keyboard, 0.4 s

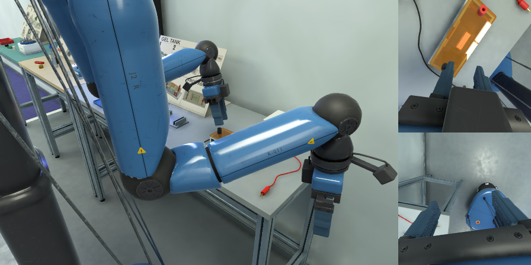R 244 458 431, 11 99 2, -42 6 -91, 94. L 61 484 872, 21 96 -19, -34 -11 -93, 38. Base. Camera 619, -1 52 85, 100 3 0

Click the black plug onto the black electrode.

L> a31 r2 w4 q14 j7
